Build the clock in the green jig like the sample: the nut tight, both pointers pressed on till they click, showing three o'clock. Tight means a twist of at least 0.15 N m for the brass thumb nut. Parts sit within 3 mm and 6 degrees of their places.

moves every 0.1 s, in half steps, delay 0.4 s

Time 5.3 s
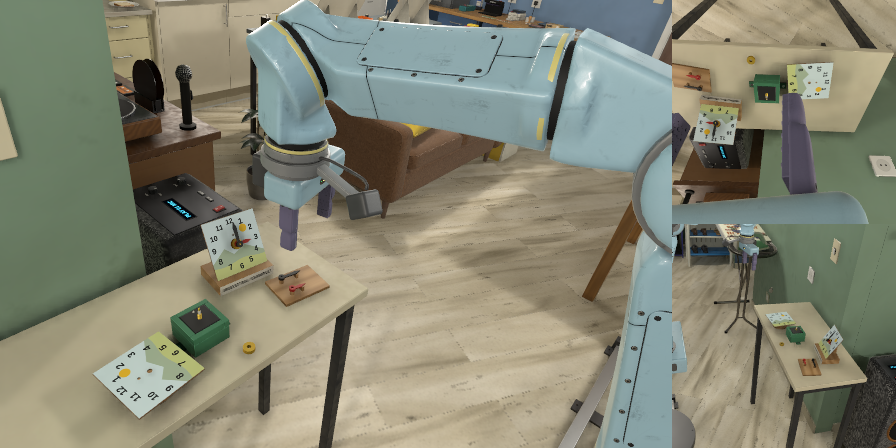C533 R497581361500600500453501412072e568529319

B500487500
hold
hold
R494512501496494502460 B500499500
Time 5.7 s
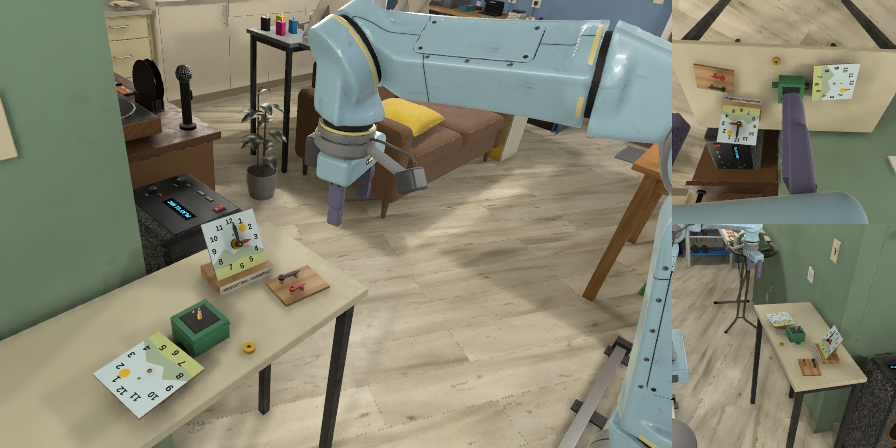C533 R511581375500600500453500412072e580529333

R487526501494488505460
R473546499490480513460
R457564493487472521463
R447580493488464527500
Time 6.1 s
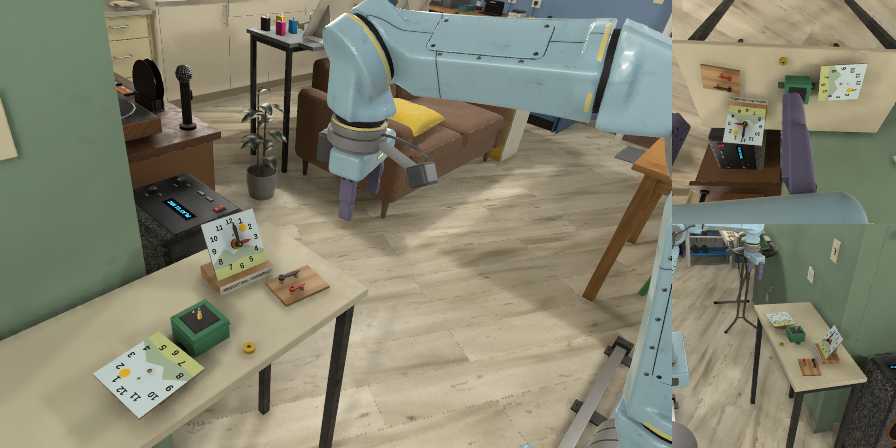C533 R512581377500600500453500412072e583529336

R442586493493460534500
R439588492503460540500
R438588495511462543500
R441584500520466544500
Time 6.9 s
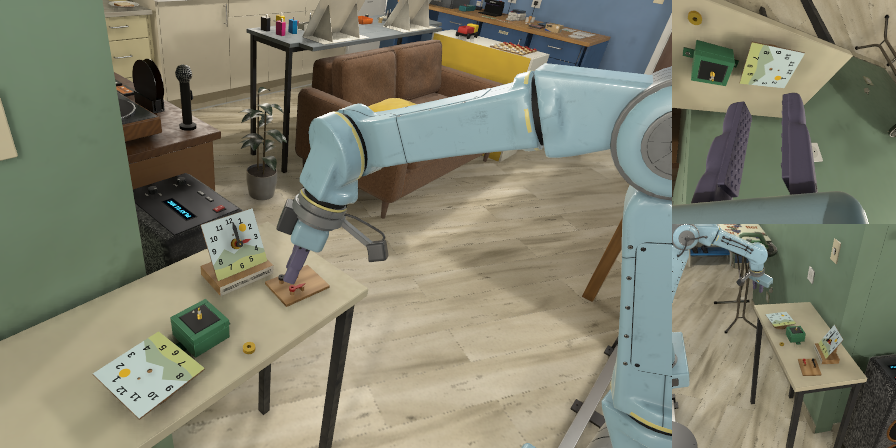C533 R494610376468594487501486401024e576533345

R459564501544484524500
R457564502548486520500
R456564500553486516500e431534511
R456564500557488510500e413538493
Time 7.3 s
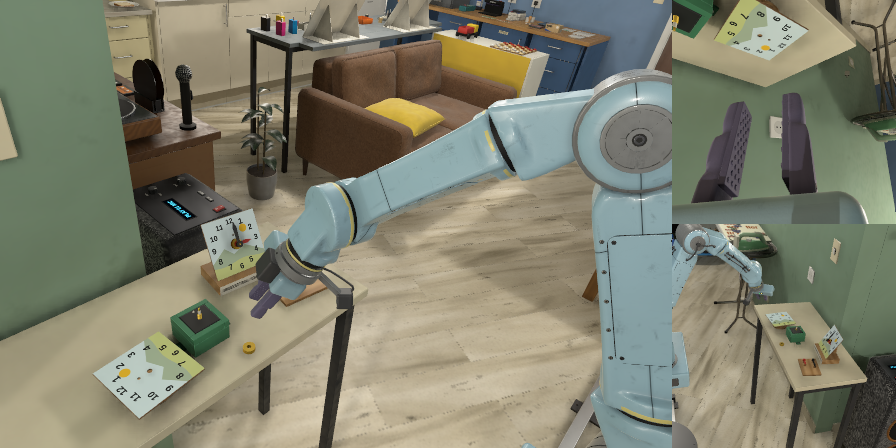C533 R483627376446584498523513404024e572536353

R460564503560492506500e402544478
R461566500561494499500e395552466
R461568502561496495500e390562455
R467562504556498493500e400564453
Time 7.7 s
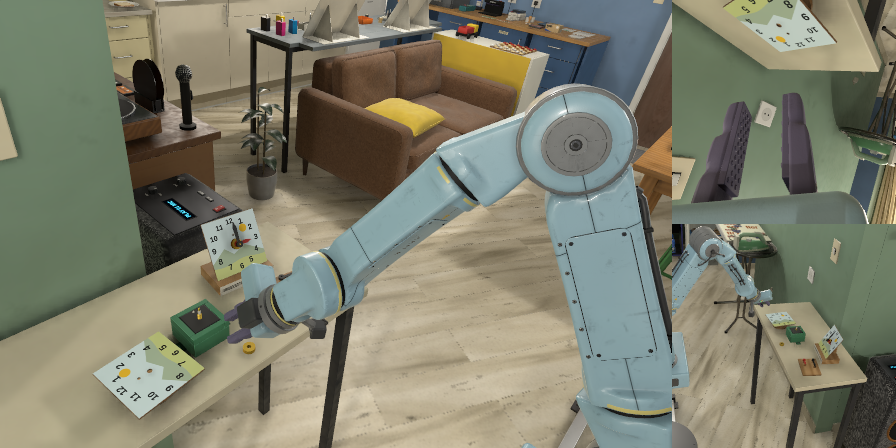C533 R472643377433571522530553421024e556545359

R473554503544500491500e418560460
R479540503528502494500
R488526503
R495512502504500498500
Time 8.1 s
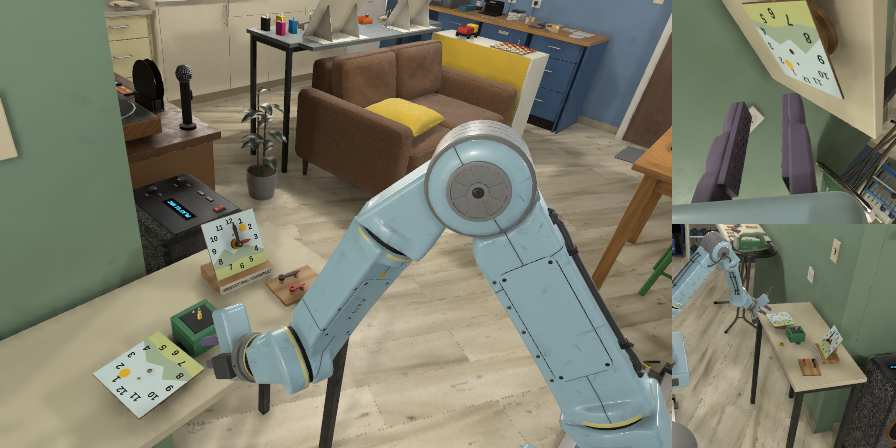C533 R464657377432556547535581453024e534557351

hold
hold
hold
R498508501505496506500
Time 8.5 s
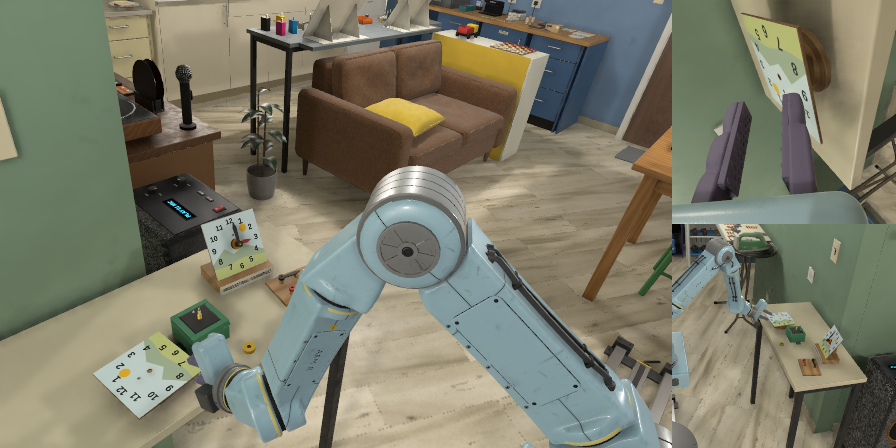C533 R460664378434550556538587467024e526564348

R495518498515492513500
R489532496524484524500e451560489
R483538492529478531500e433584469
R480536494526480530500e440588479
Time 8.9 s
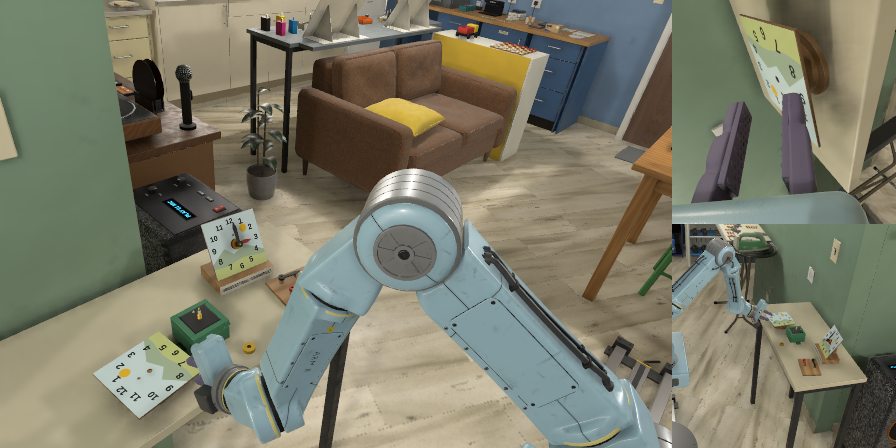C533 R460665378434549557538587468024e525565348

R477528502522484525500
R474516511514490516500
R472506515
R473498514502498504500
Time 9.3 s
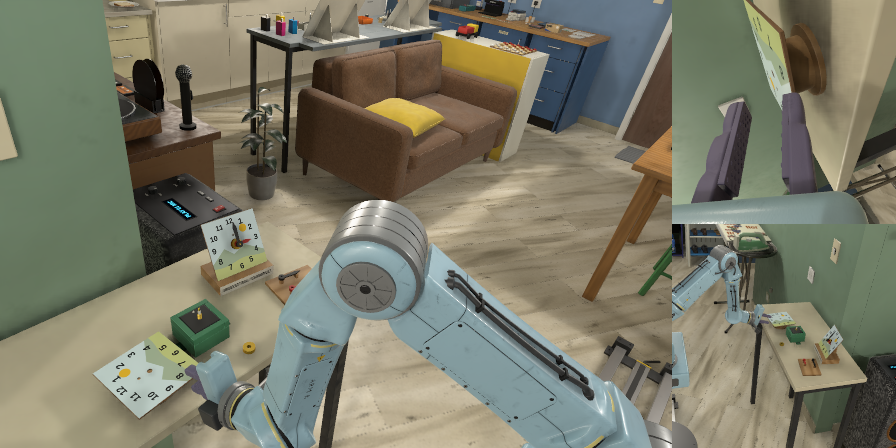C533 R458671378422530555526595485024e516576345

R479494512500500504500
R488488508499500507500
R495484502500500509500
R496484502501500508500
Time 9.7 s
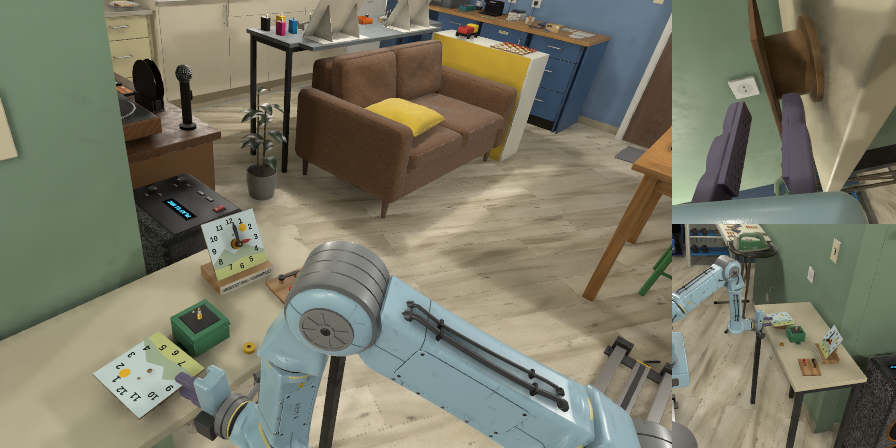C533 R452675379415514551515599498024e510587346

R498490501501502506476
hold
hold
hold
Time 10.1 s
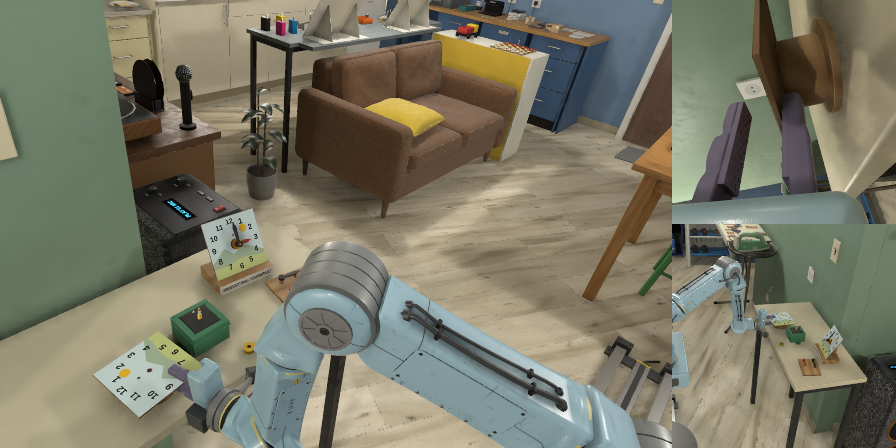C533 R449672381415510551510599497024e510588347

hold
hold
hold
R500498500
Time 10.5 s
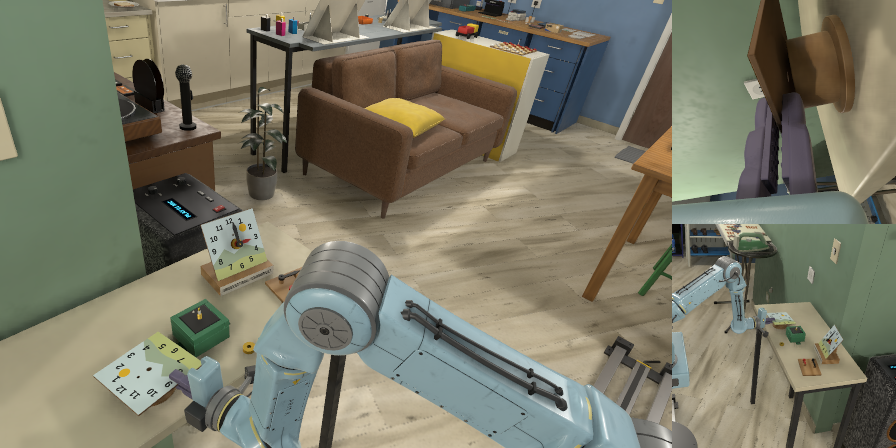C533 R449671381415507552507600498002e510588347

hold
hold
hold
R498498501
R498494501500504500500
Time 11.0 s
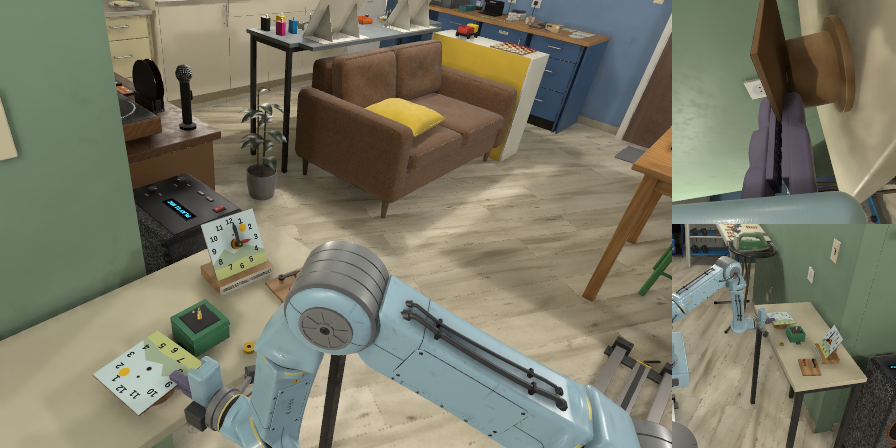C533 R449671381415507552507600498002e510588347

R496490495501516502500
R494490487501530502500
R490494483502542499500
R487500482500550500500
R493508484500542500500
R495510489500528500500
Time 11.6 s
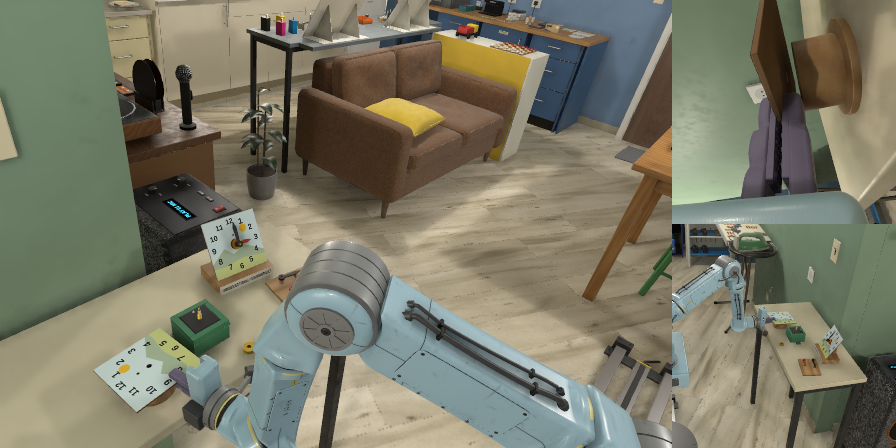C533 R448670381418507556507600497002e510587345

R498508495500514500500
R499506498
hold
hold
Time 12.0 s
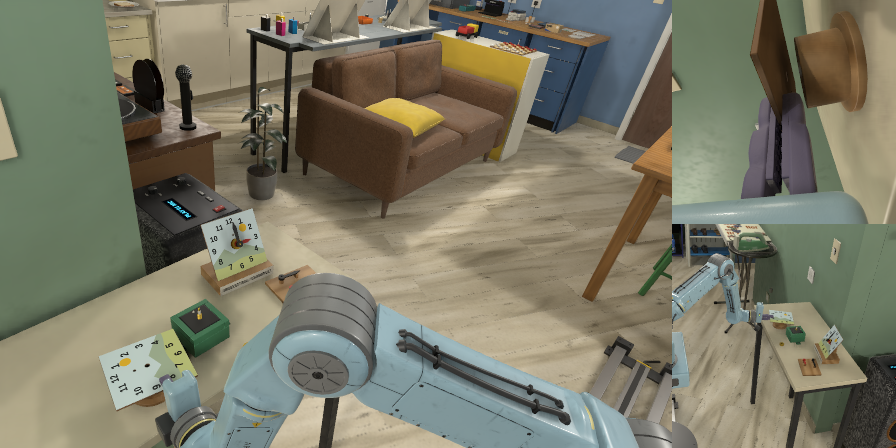C533 R446670377441507581506600496002e506591332

R500500500
hold
R500500500500500500518
hold
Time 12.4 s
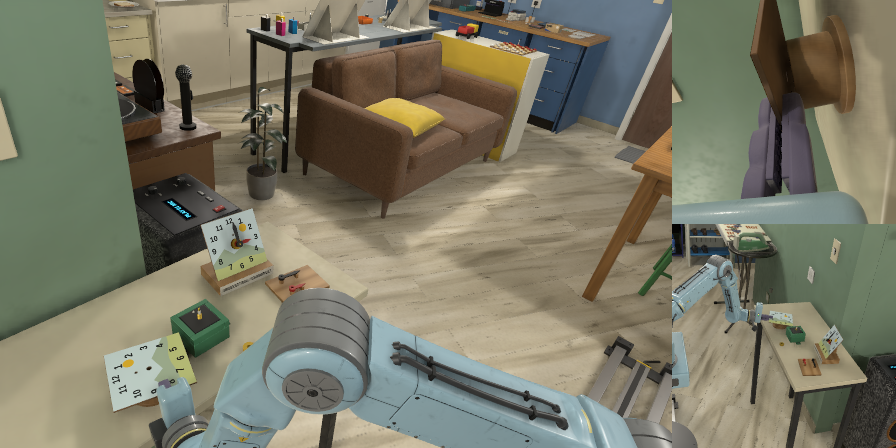C533 R446671377444507583506600495002e506592332

hold
hold
hold
R500504500499500498500
R500510500498500495500
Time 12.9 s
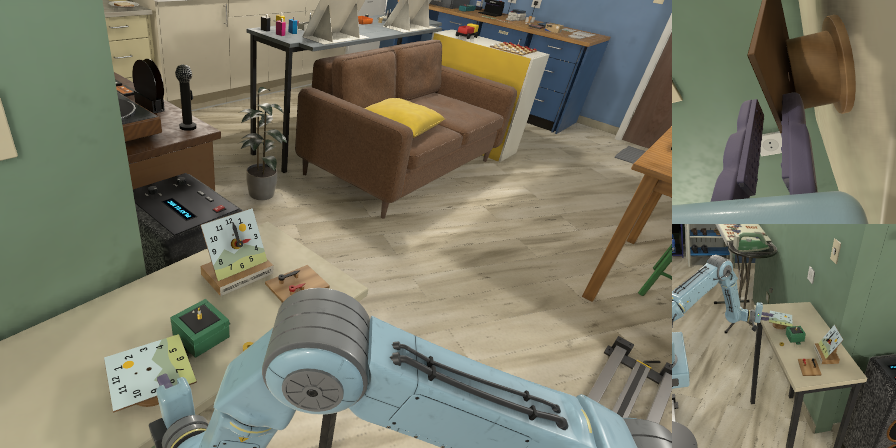C533 R446671377444507583506600495021e506592332

R505516496494500492500
R508518488494500492500e501498508
R516512477498500495500
R524506470498500496500
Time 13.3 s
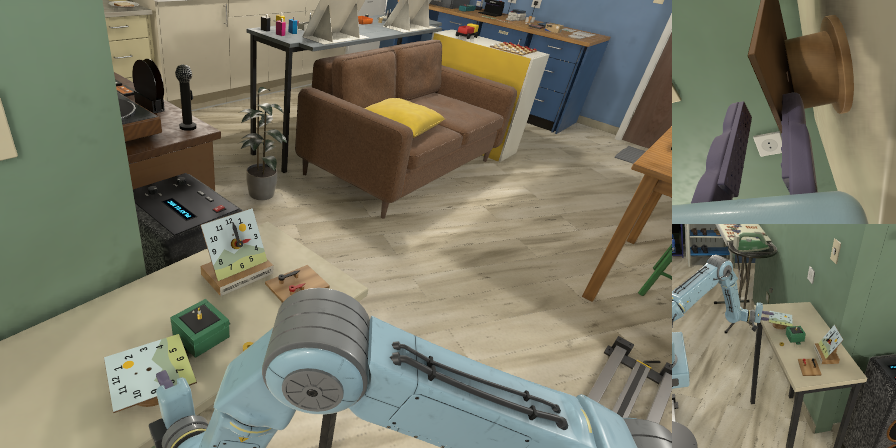C533 R446672377444508583507600495024e506592332

R521500469
R514500478
hold
R501500497
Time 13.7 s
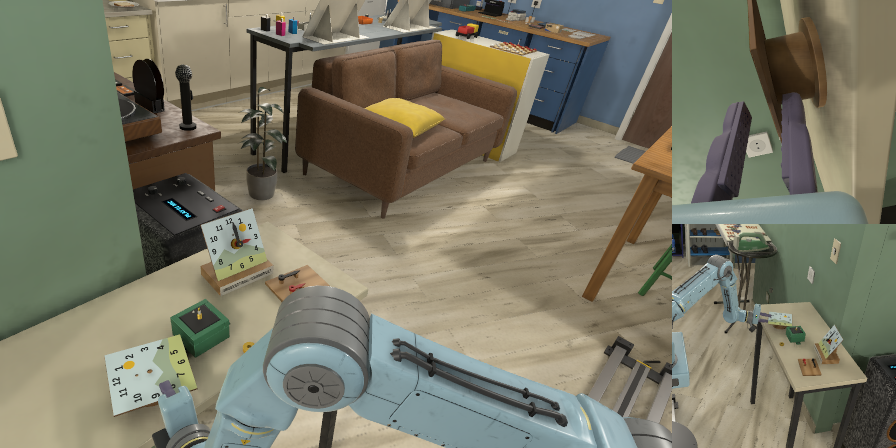C533 R449675373445513582512599492024e506592332

hold
hold
hold
hold
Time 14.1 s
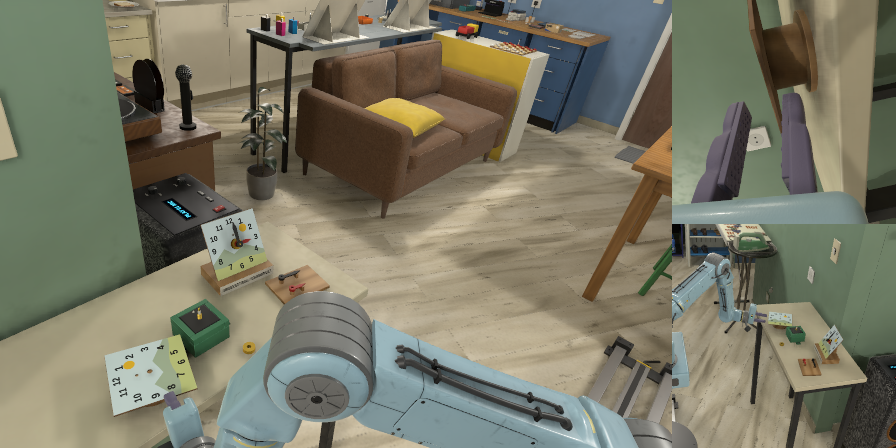C533 R451675369445514582512599491024e506590329

R499500498
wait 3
R503496497
R506488495500498500500
R511476500497490497500
R514470511491482495500
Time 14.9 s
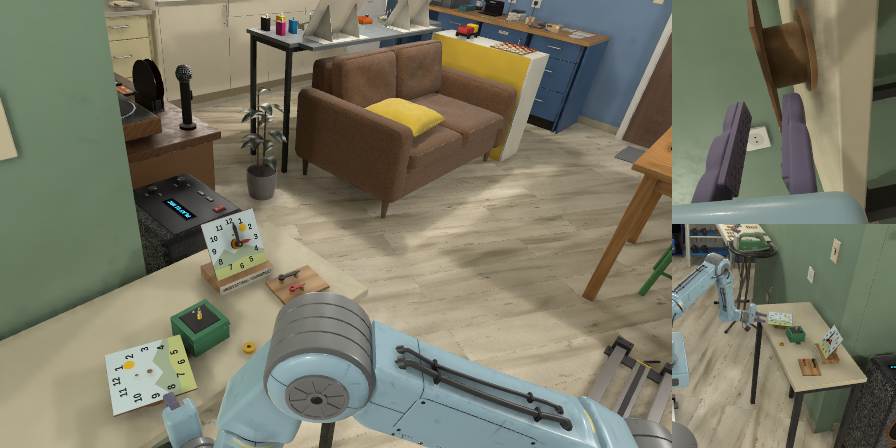C533 R451675369445514582512599491024e506590328

R517472528485472491500
R517478538484462488500
R518482545483458486500e556442595
R519488542482458484500e564450609
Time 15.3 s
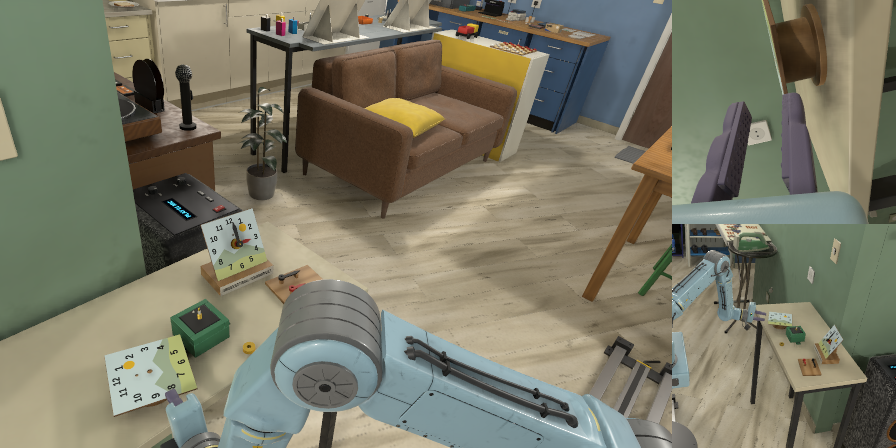C533 R453671369441516579514599490024e508587329

R521490541484458483500e574458616
R521492543486458482500e581466617
R521494543487458480500e588476614
R520496535490464483500e576486591
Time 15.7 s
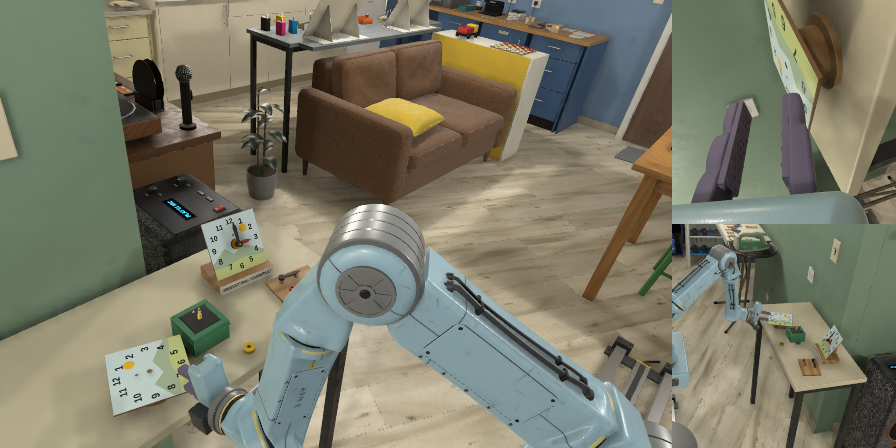C533 R457666377424531557527595484024e518574345

R515500524495478489500e547494551
R505500511498490495500
R502500504499496498500
R501500502
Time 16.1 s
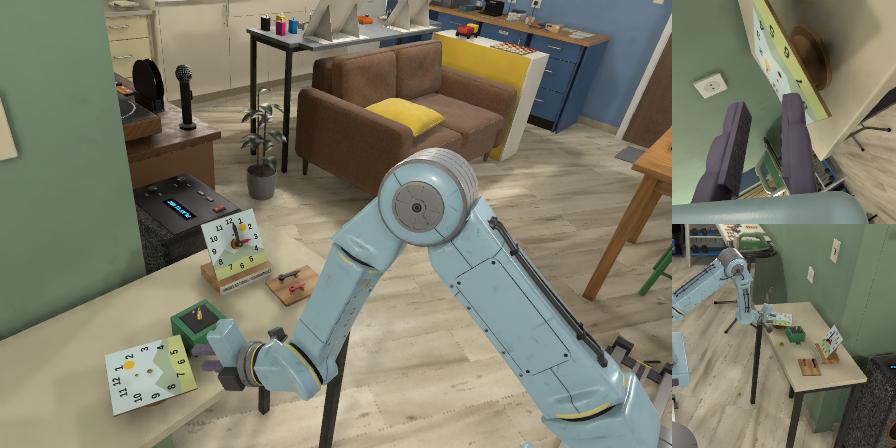C533 R461665386417547529545588486024e534566369

hold
hold
R497510497501494508500
R492520497505488515500
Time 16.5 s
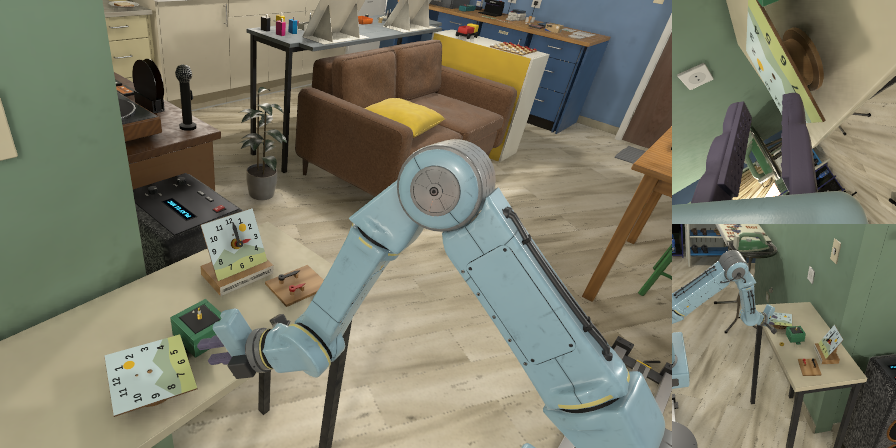C533 R463665388416550522549586488024e541566375

R486536498508482523500
R481546491510478528500
R477542493509480525500
R472524497506486517500
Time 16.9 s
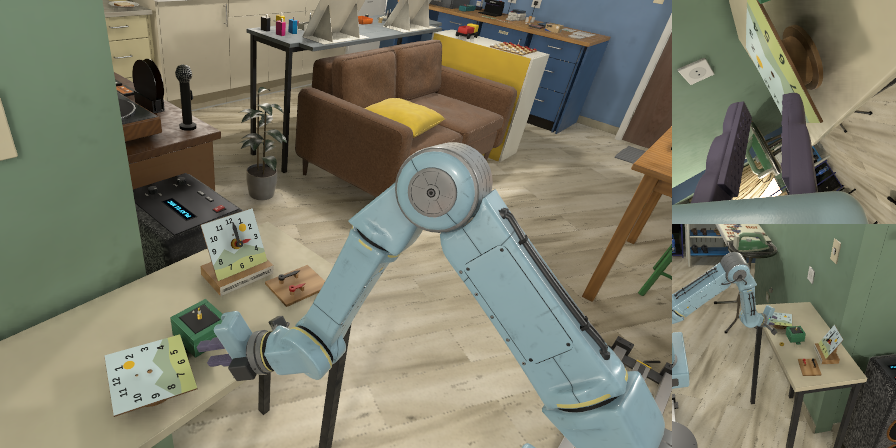C533 R462667388413545519544589491024e540570379

R468510501
R467502504500498504500
R474494501500500504500
R483488501499502507500
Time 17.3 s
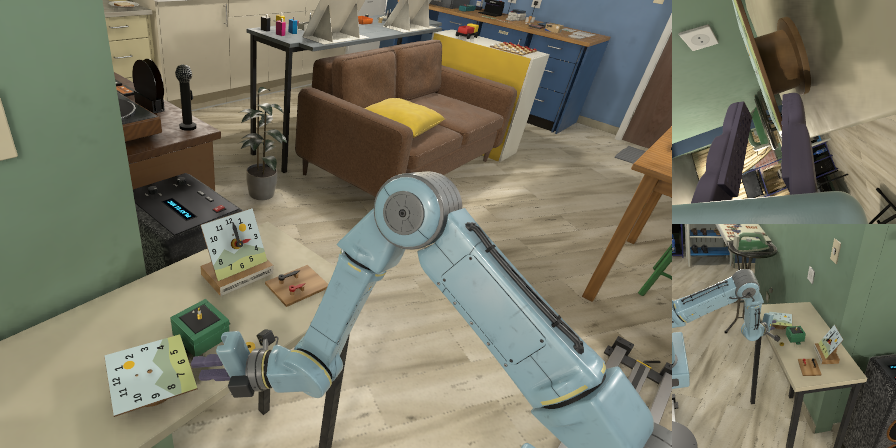C533 R457675386405529509529596503024e537585389

R491480500498502510500
R498478501496500511500
R501480502498500510500
R500486500499500507476
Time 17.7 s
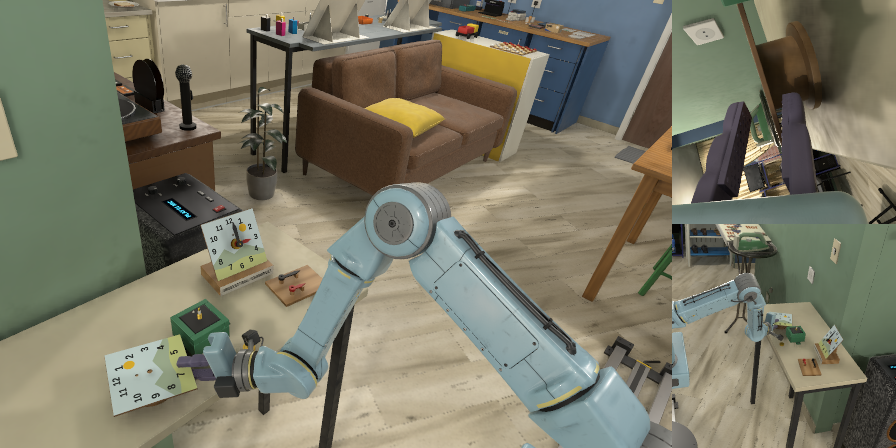C533 R451674387403525508525597503024e535588389

hold
hold
hold
hold
